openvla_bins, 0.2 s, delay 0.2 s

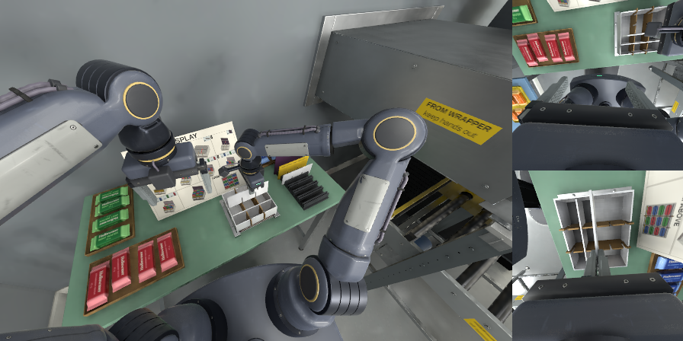R -19 75 646, 0 66 75, -45 -67 59, 2. L -168 51 384, 0 66 75, 96 -21 18, 110. Base. Camera 1533, 0 -66 -75

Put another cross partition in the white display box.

128 134 134 128 128 128 0 128 128 128 128 128 128 255 128 128 128
